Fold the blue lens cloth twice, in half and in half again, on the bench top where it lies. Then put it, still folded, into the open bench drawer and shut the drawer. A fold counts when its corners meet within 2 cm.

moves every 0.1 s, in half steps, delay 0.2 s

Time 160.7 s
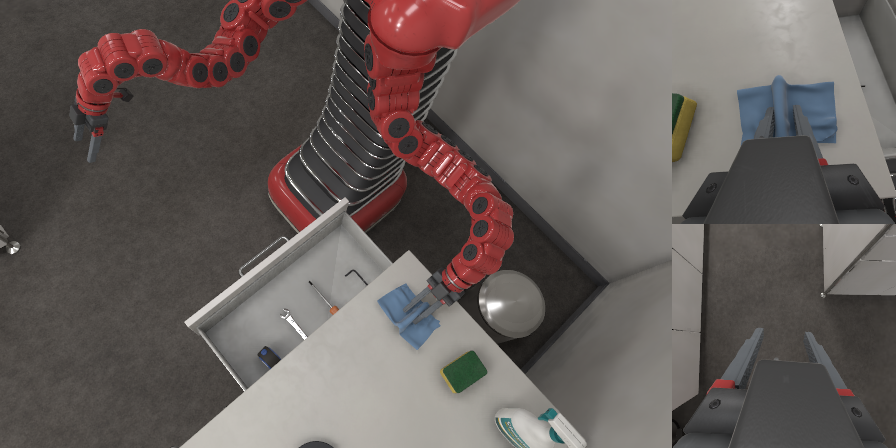C569 R369785396461587471440500580060e435750433 L574809302448574457436500577023e607773378

hold
L500502502500500498497
hold
L500502500502500498497
hold
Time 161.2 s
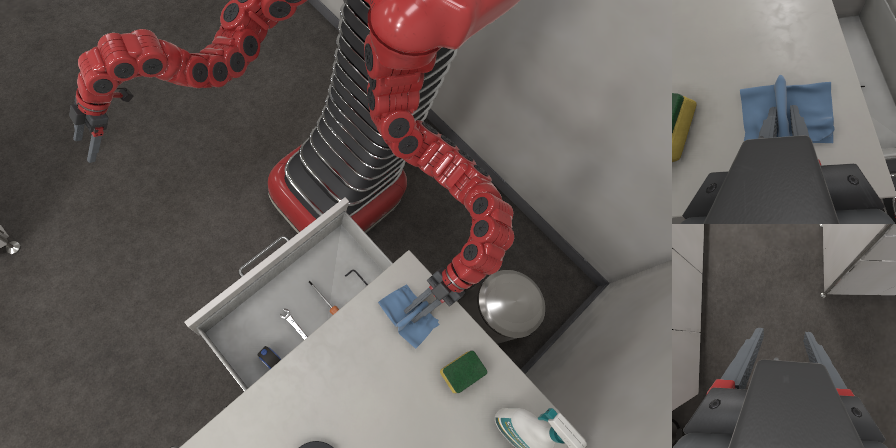C569 R369785396461587471440500580060e435750433 L574809302448574457436500577017e607773379

L502502500500500500497
hold
L502502502500498500497
hold
L500502502500500498497
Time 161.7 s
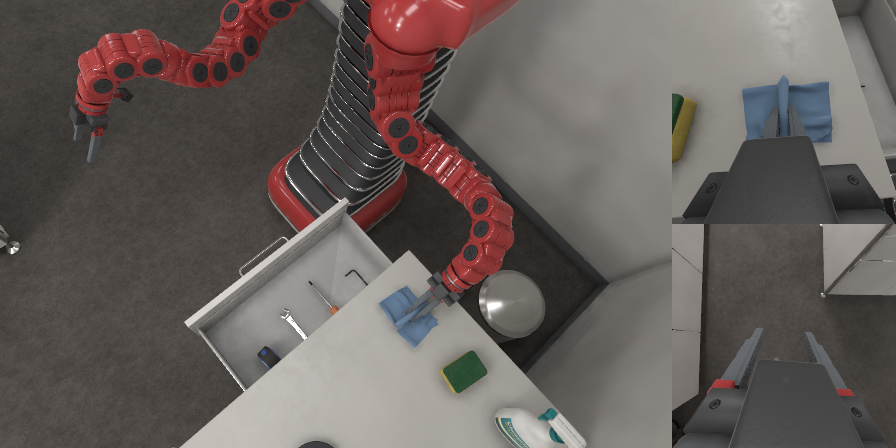C569 R369785396461587471440500580060e435750433 L574809302448574457437500577008e607773378

hold
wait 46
L502498502
L502488502
L502472502
L500454502
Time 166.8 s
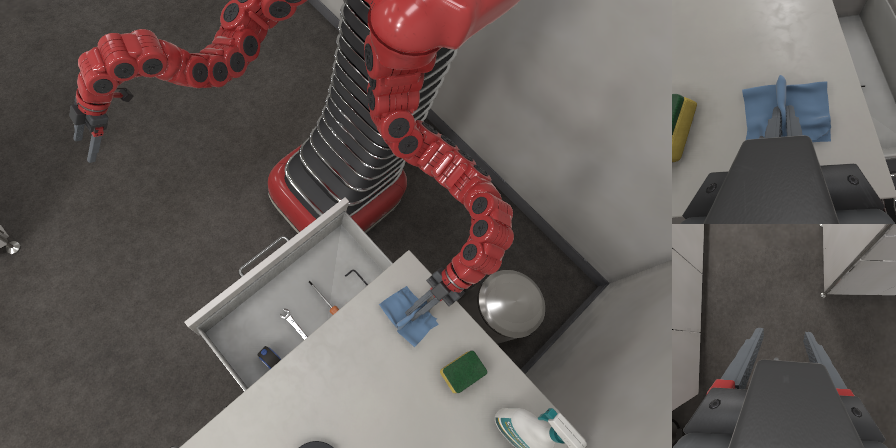C569 R369785396461587471440500580060e435750433 L574809302448574457437500577006e607773379

L500440502
L500432502
L501428504
L501426504
L500426502
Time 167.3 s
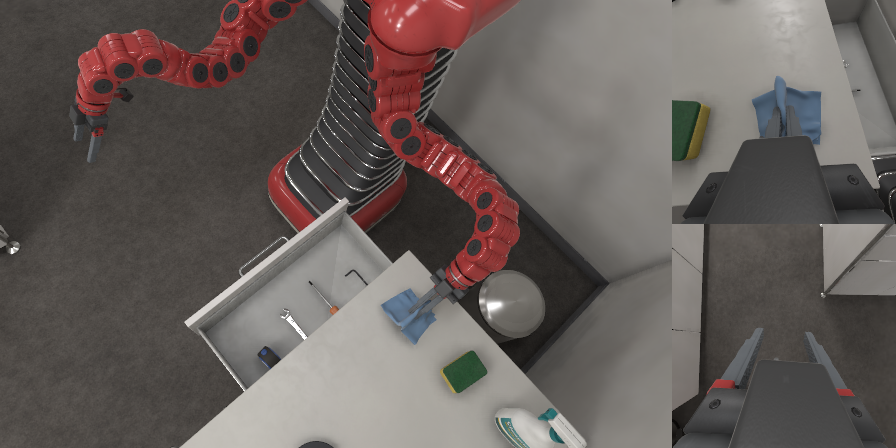C569 R370785396461587471440500580060e435750433 L574800302449574457436501577006e609768377

L500446502
L498472502
hold
hold
hold
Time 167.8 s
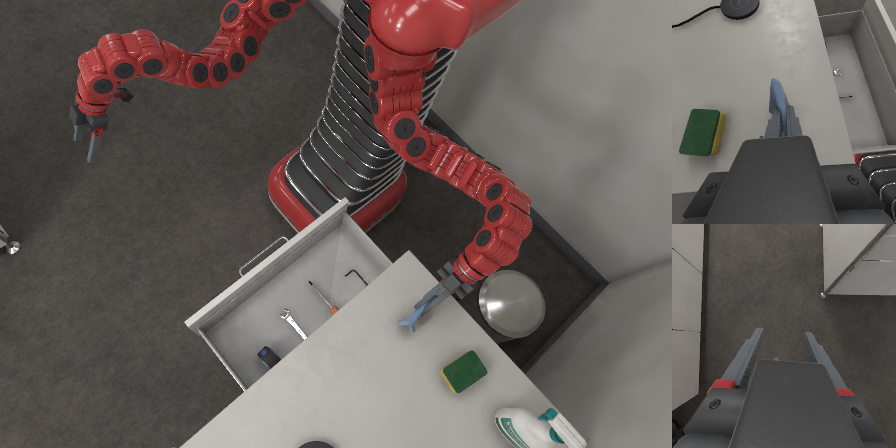C569 R370785396461587471440500580060e435750433 L574788302449574457436500577006e611760375

hold
hold
hold
hold
hold
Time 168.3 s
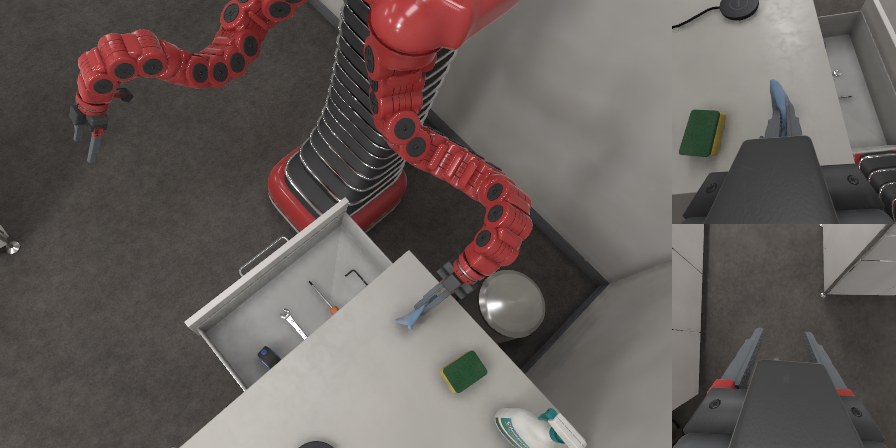C569 R370785395461587471440500580060e435750433 L574788302448574457436500577006e611760374

hold
hold
hold
hold
hold
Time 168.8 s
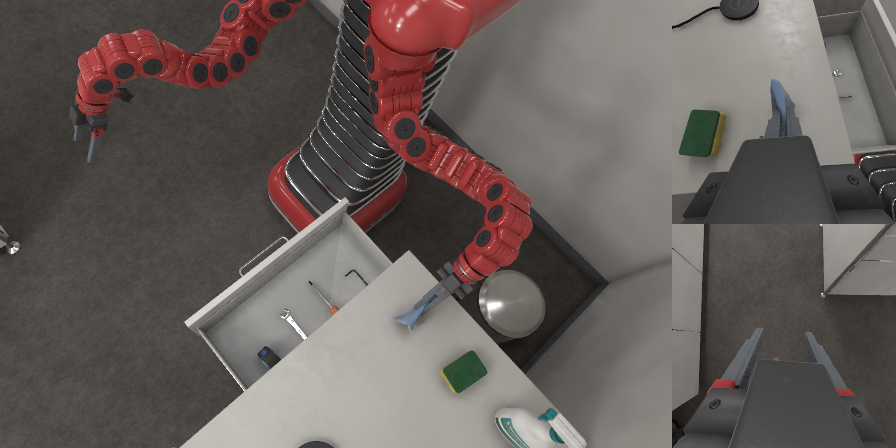C569 R370785396461587471440500580060e435750433 L574788302448574457436500577006e611760374

hold
hold
hold
hold
hold
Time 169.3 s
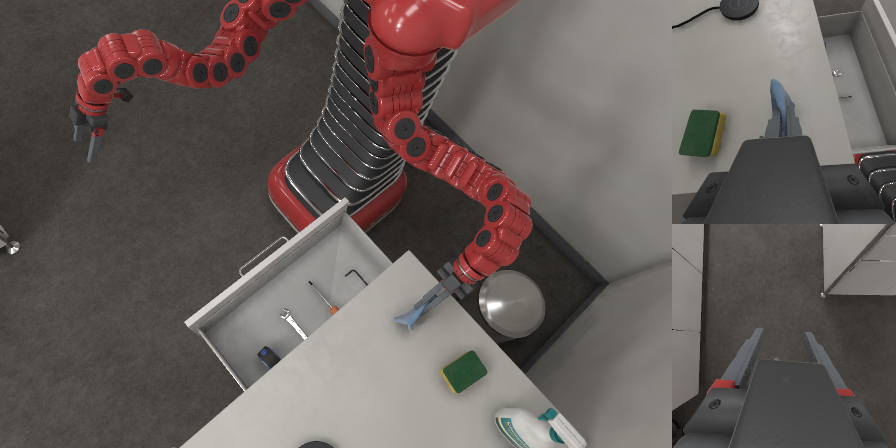C569 R370785396461587471440500580060e435750433 L574788302448574457436500577006e611760374

L466498504
L432500507500498500500
L402500508
L398500509
L396500509
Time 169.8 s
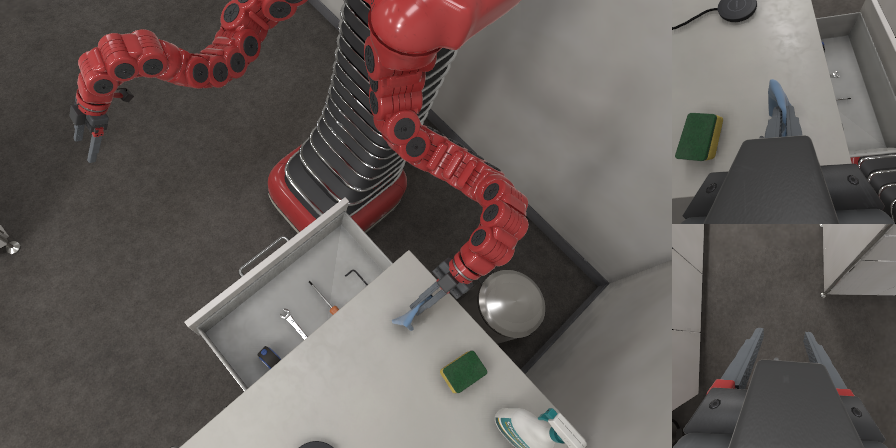C569 R370785395461587471440500580060e435750433 L569788302449574457436500577006e609761374

Re498500500 L398502509500498502500e459498489
L398500509
L398498507
L398500509e446514472
L396500509e441518468
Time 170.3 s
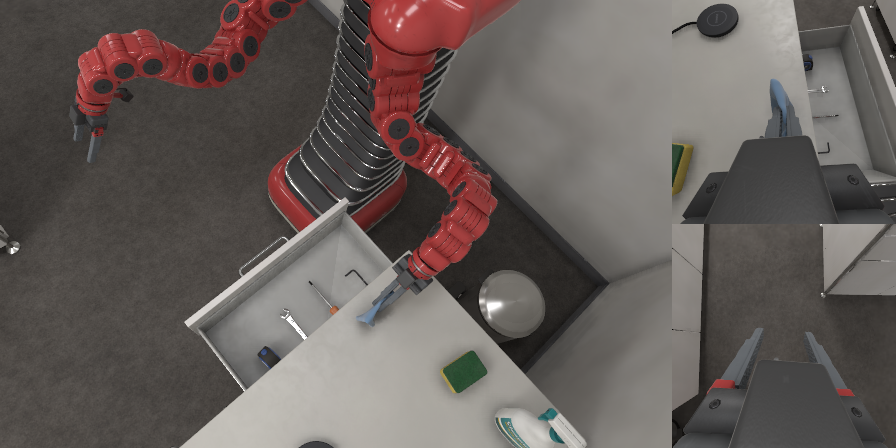C569 R369785396461587471440500580060e435750433 L547789304450575456435500576006e601761373

L398500507500498502500
L400504509
L414520506503498506500
L434536504508500509500
L463550499510500512500
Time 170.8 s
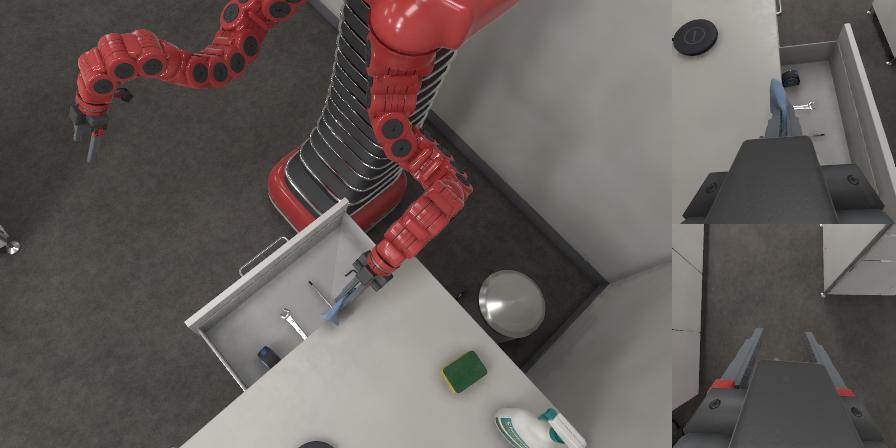C569 R369785396461587471440500580060e435750433 L525790305450575456434500575006e589762367

L487556494513500514500
L508554488515500515500
L521546482519500517500
L531528472519500517500
L534514467519500517500e502506467
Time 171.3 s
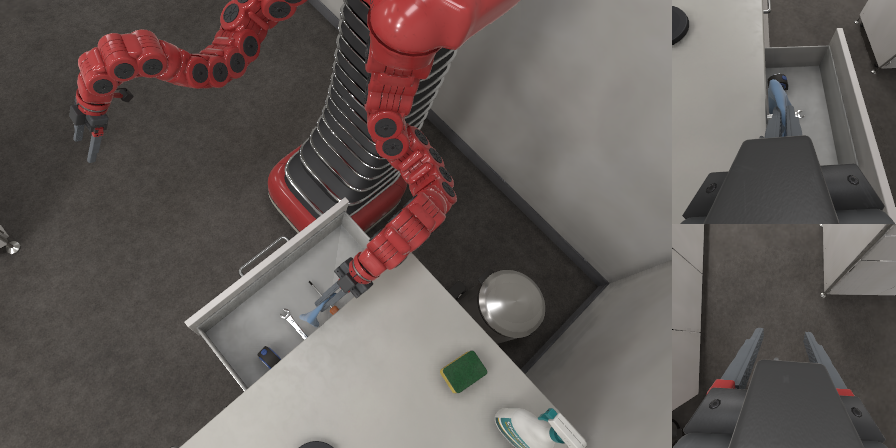C569 R369785396461587471440500580060e435750432 L516800304444573462435488575006e583770366

L536504465519498517500e504496465
L536500463519498517500
L538500462517498515500
L536502465515500515500
L536502465513498514500
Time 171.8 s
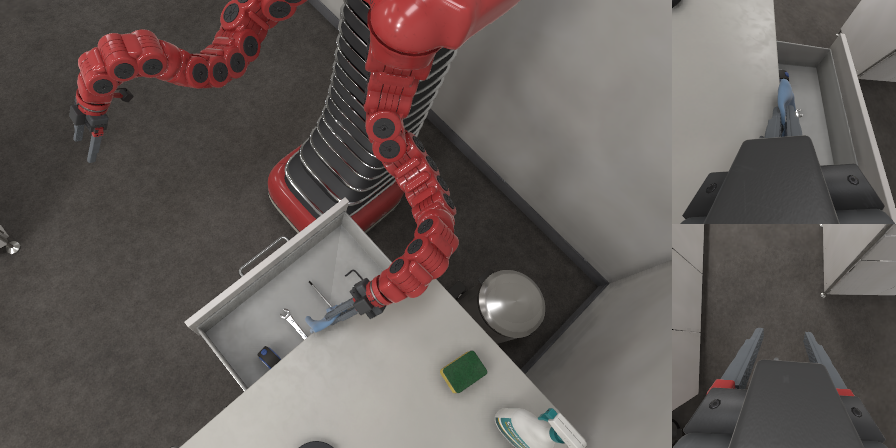C569 R369785396461587471440500580060e435750433 L523804297434570474438469572006e583773359

L534502465512498512500
L534506467512500510500
L534502465512500508500
L534504465512500508500
L532502465512498508500
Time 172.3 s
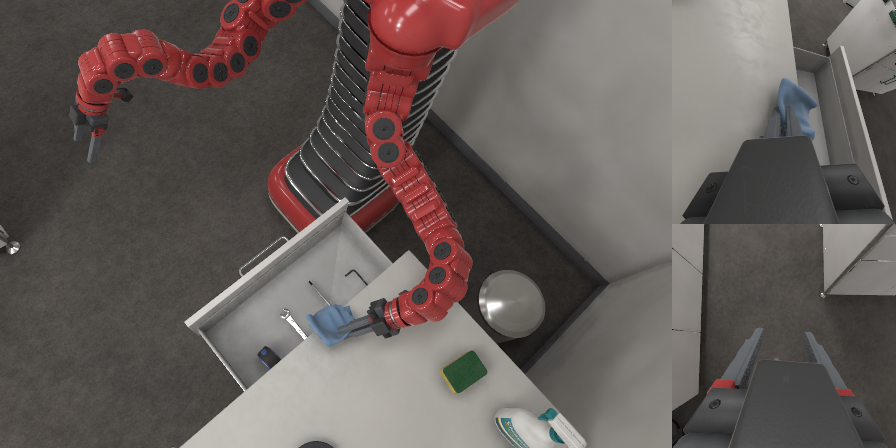C569 R370785396461587471440500580060e435750433 L530806289427566481442454567006e583771350

L533506467512498510500
L531504470510498508500
L523500479505500505490
L511498492
hold
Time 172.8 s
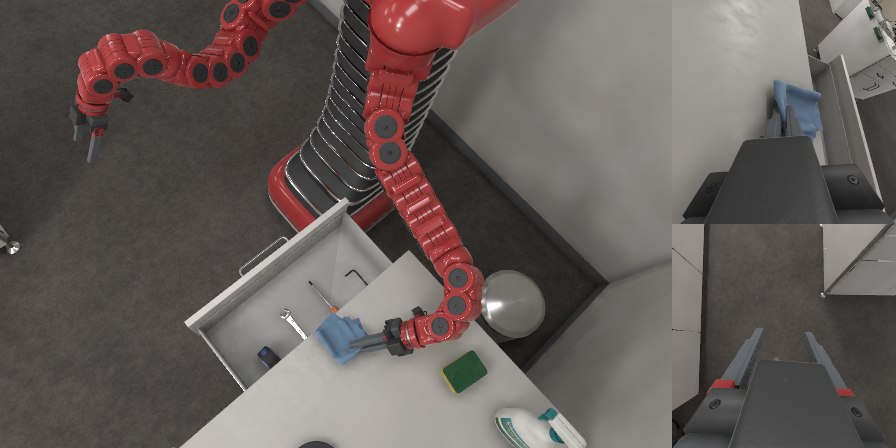C569 R370785395461587471440500580060e435750433 L537807281422561487446443562006e582762338

hold
hold
hold
hold
L495490507500500500528
L494484513
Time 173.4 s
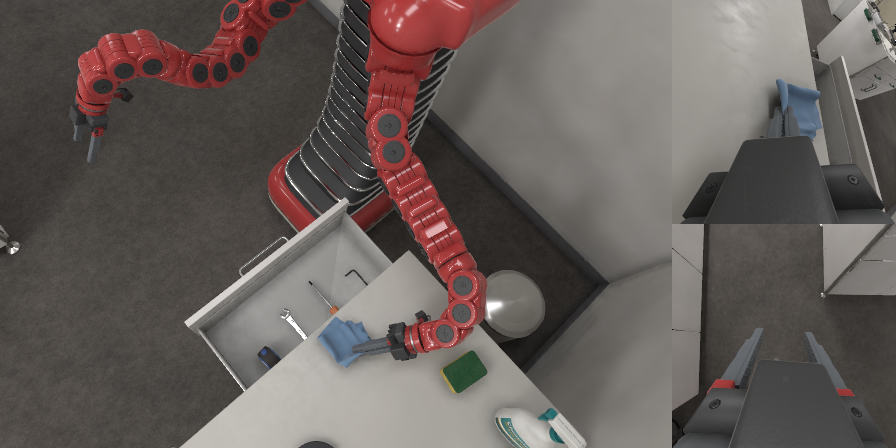C569 R369785396461587471440500580060e435750433 L538808280421561488446443562002e582760336

L503472516
L517464515
L527456511
L530454511
L532456510
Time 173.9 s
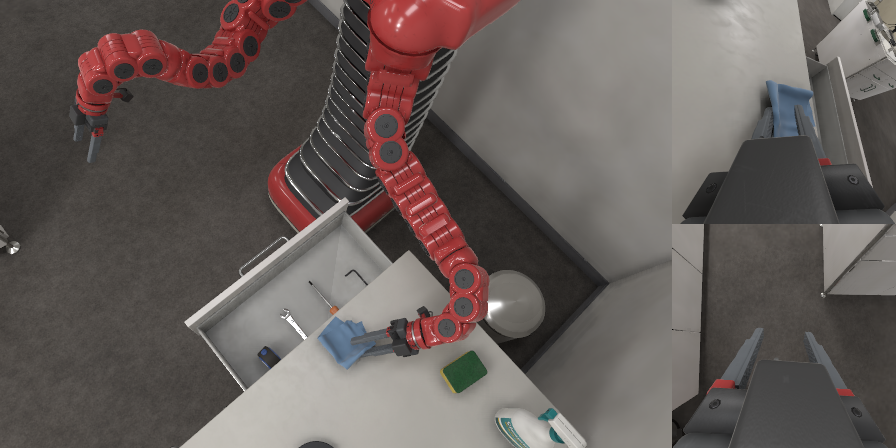C569 R369785396461587471440500580060e435750433 L539803282422561488446443562030e582760338

L530458511
L522470508
hold
L503492504
hold
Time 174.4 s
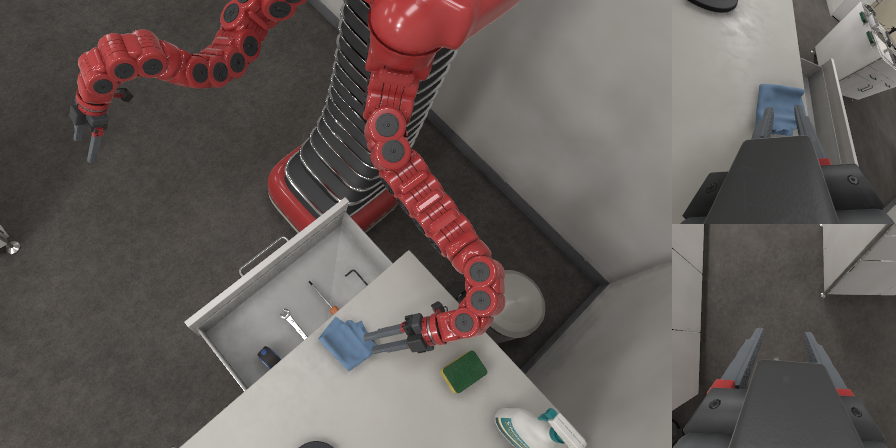C569 R370785396461587471440500580060e435750433 L546796283422561488446443562030e586754339

hold
L496498501499486494500
L494498501495472487500
L488496502494462481500e492542579
L485496507494460481500e509542582
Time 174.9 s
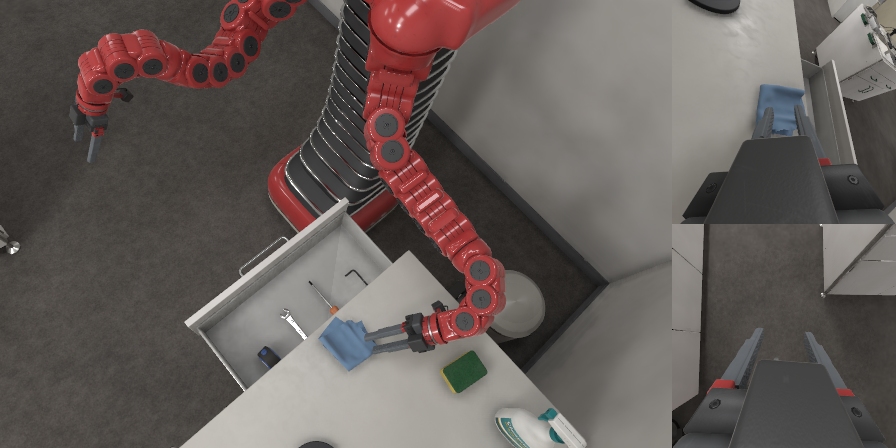C569 R370785396461587471440500580060e435750433 L546795283423562485443444560030e587754339

L483496507495460483500e518534572
L483498509495460483500e517524566
R501498504e496500501 L485496507493460483500e510512555
R500500502e498500500 L485496507493460483500e503506546
L487498507493460483500e497498539
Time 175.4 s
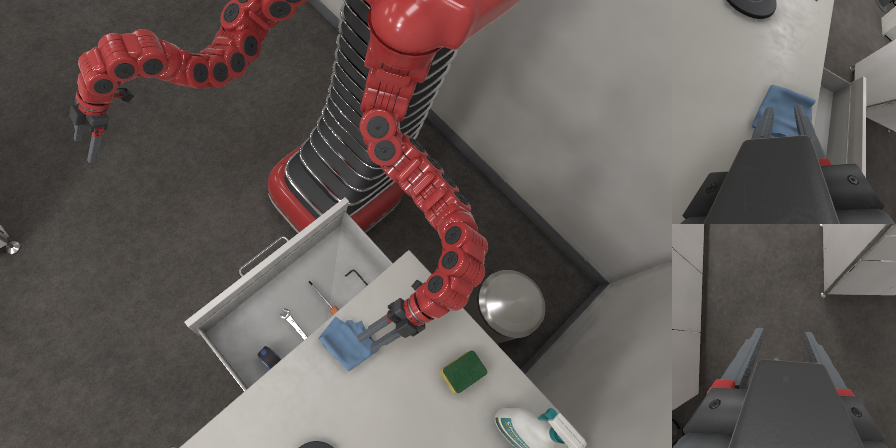C569 R370785396461587471440500580060e435750433 L542795283444572459418458539030e588761358

R500498502e498500500 L489496508493460483500e487496529
Re496500501 L491498508493460483500e480494522
Re500498502 L494498509493460483500e472492513
Re500500502 L492500510493460483500e462498505
L492502510495460483500e453504497
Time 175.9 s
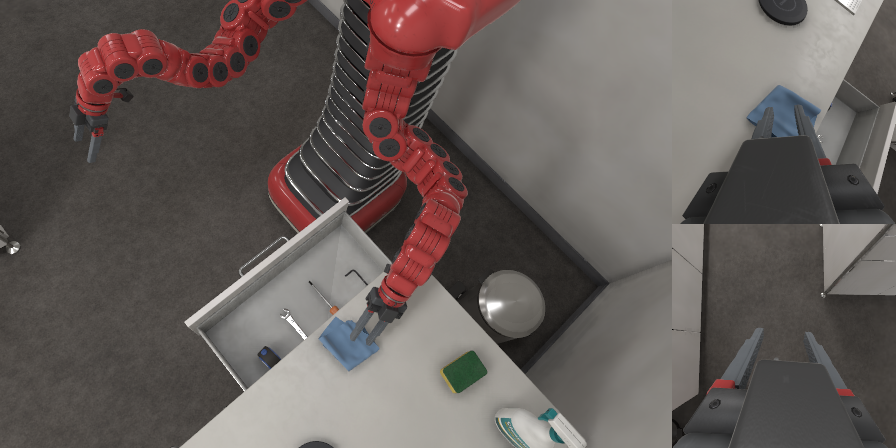C569 R369785396461587471440500580060e435750433 L540796285467576444406471517030e587761364

L492502512495460483500e443512490
L492502514495460483500e434518486
L494502513494458481500e422522484
L493502516494458481500e412526484
L495504515494458481500e405526483
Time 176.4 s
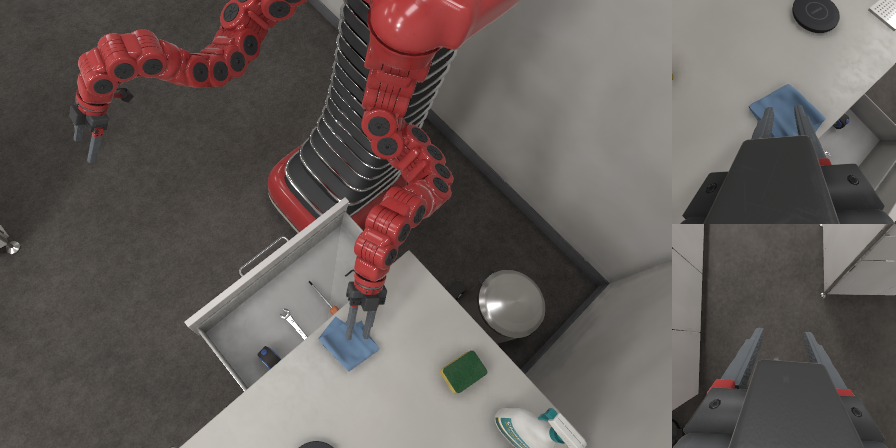C569 R369785396461587471440500580060e435749433 L538797287495575434402484489030e577761364

L494504520496458480500
L494506520496458480500e406502485
L494502520496460480500e410490486
L497500515495470485500e436486494
Le460494495
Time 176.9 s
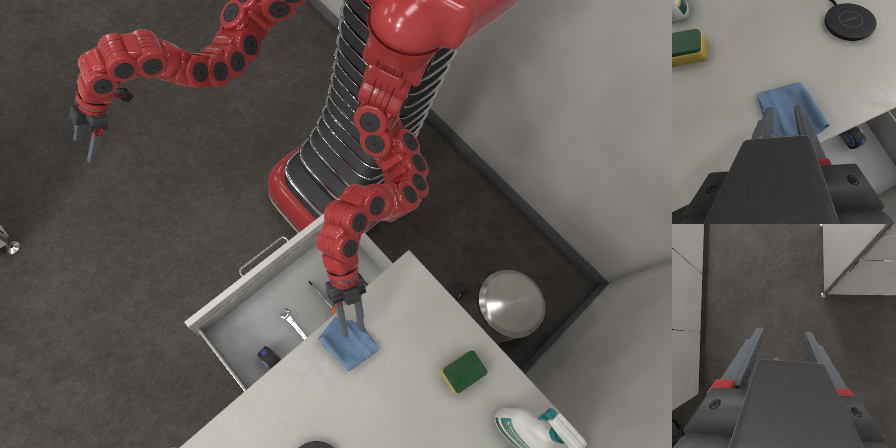C569 R369785396461587471440500580060e435749433 L537798290525571434408496460030e559766362

L501496506
hold
hold
hold
hold
L494512503502498502500
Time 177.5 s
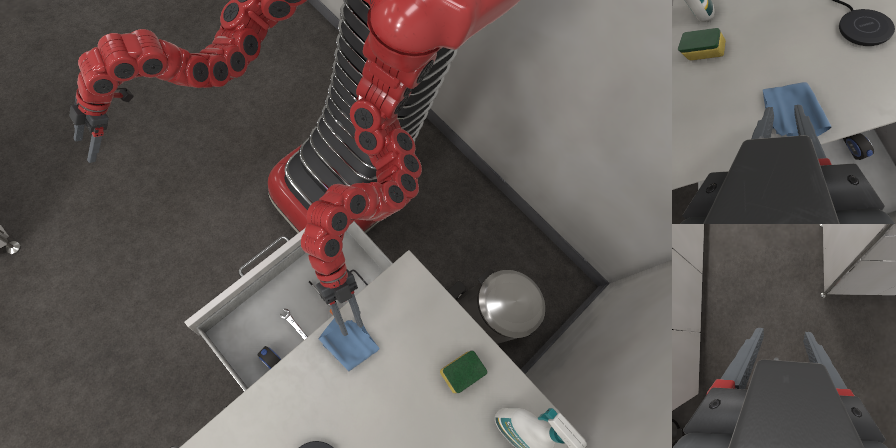C569 R369785396461587471440500580060e435749433 L536798291536568436413500451030e551764361

L489526506502496502500
L485538509502494502500e470532504
L485538509e471538506
L489530508e474536505
L493522505500498502500e483528505
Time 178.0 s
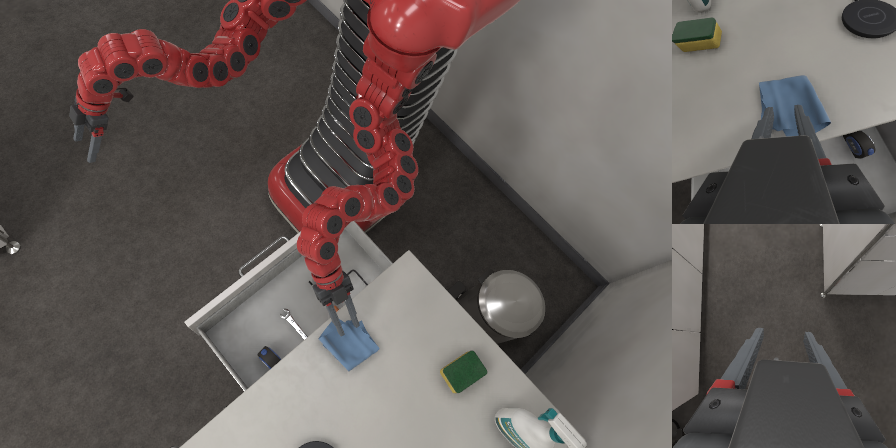C569 R369785396461587471440500580060e435749433 L534803292537569438414500449030e549767361

L498516502e489522504
L500516502e491522504
L500510502
hold
hold
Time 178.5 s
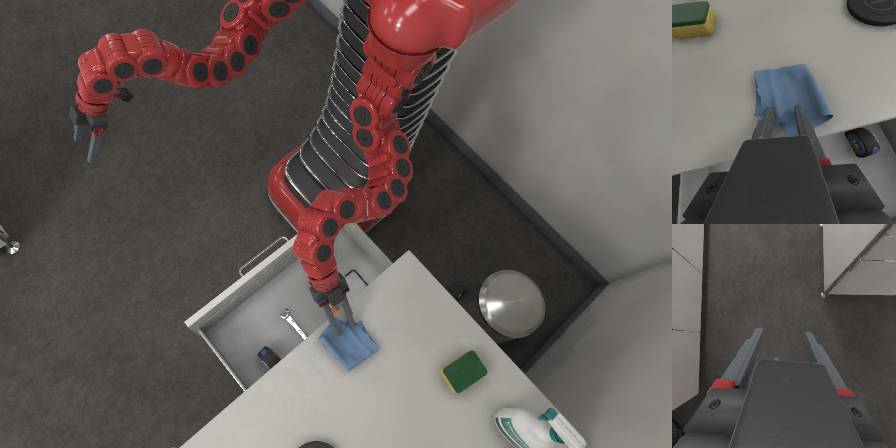C569 R369785396461587471440500580060e435749433 L533808293537569438415499448030e546773363

hold
L498498500500500500497
hold
L496498499500500500497
L496496499
L496496499500500500497
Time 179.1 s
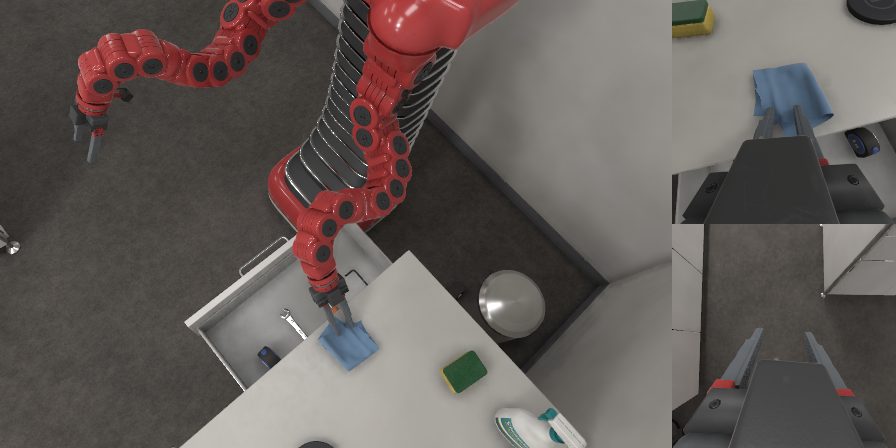C569 R369785396461587471440500580060e435749433 L533809292537569438415499448024e545774363

L496498499
L496498499500500500497
L496498499
L498498498500500500497
L498498498
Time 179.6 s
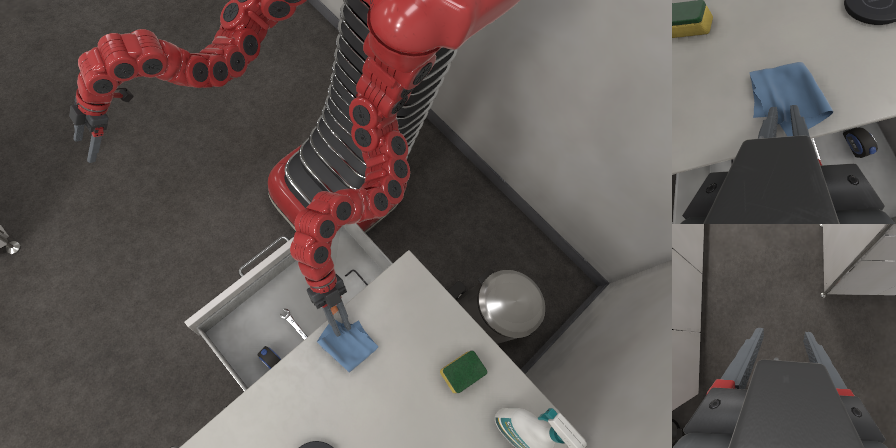C569 R369785396461587471440500580060e435749433 L532809292537569438415500448018e544774363

L498498498500500500497
L496496499
L496498499500500500497
L496498501
L498498500500500500497
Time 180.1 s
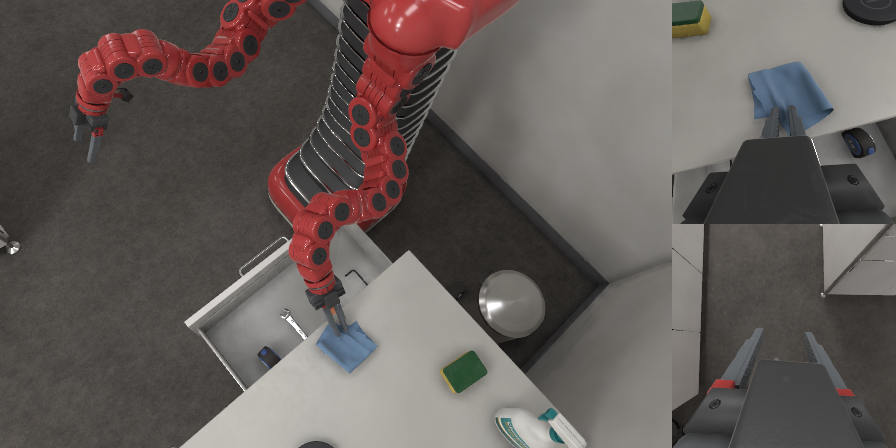C569 R369785396461587471440500580060e435749433 L531809291537570439415500448009e543774362

hold
L500496502500500500497
hold
hold
L500498502500500500508
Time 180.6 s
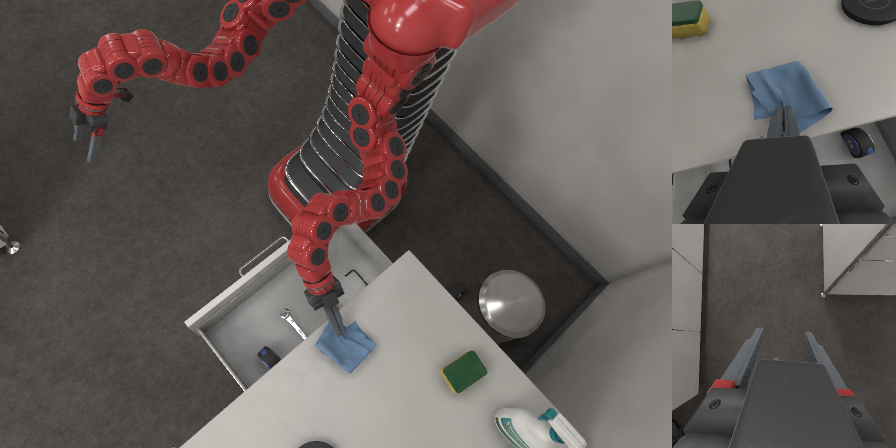C569 R369785396461587471440500580060e435749433 L530808291537570439415500448002e542774362

hold
hold
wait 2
L502484502500500500490
L502468500500502500500
L498454490498510500500
